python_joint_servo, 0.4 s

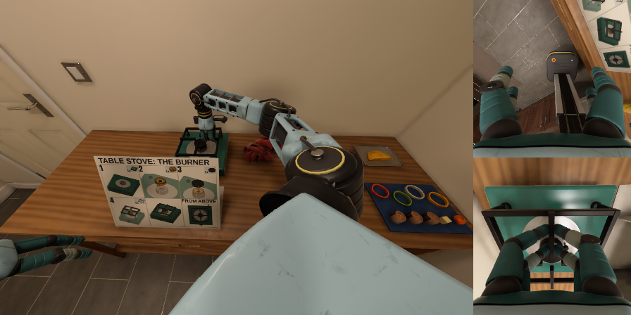R joints 61 52 -59 65 -109 89 63, 548 -423 145, -1 0 -100, -57 82 0, 1, tips 19 -9 130, 19 8 130, -19 8 130, -19 -9 131. L joints 72 42 -56 121 -91 115 -15, 387 142 318, 0 0 -100, 0 -100 0, 112, tips 19 66 131, 19 -66 131, -19 -66 131, -19 66 131. Torso joints 815. Base. Head -52 50. Camera 105 -63 670, 39 -51 -77, -79 -62 0
right.servo_j([1.063, 0.908, -1.033, 1.128, -1.901, 1.558, 1.102])
right.gripper.move(0.001)
right.move_thumb(0.019, -0.009, 0.130)
right.move_index(0.019, 0.008, 0.130)
right.move_middle(-0.019, 0.008, 0.130)
right.move_ring(-0.019, -0.009, 0.131)
left.servo_j([1.259, 0.736, -0.980, 2.120, -1.581, 2.009, -0.259])
left.gripper.move(0.112)
left.move_thumb(0.019, 0.066, 0.131)
left.move_index(0.019, -0.066, 0.131)
left.move_middle(-0.019, -0.066, 0.131)
left.move_ring(-0.019, 0.066, 0.131)
torso.move(0.815)
base.move(0.000, 0.000, 0.000)
head.move(-0.908, 0.871)

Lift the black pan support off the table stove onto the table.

right.servo_j([1.113, 0.936, -1.013, 1.179, -1.884, 1.630, 1.120])
right.gripper.move(0.000)
right.move_thumb(0.019, 0.021, 0.110)
right.move_index(0.019, -0.033, 0.094)
right.move_middle(-0.019, -0.033, 0.094)
right.move_ring(-0.019, 0.033, 0.093)
left.servo_j([1.257, 0.739, -0.980, 2.121, -1.581, 2.008, -0.260])
